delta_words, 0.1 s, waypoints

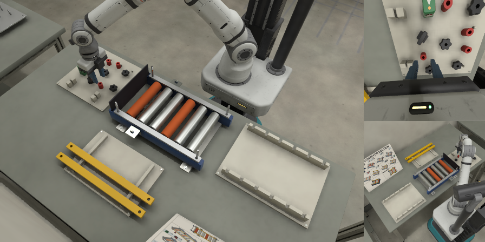R -325 829 750, 1 100 0, 52 -1 86, 32. Base. Camera 1722, 2 84 55, 100 -2 0

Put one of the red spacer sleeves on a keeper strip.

R left 3 down 2 tipaway 0 B500500501
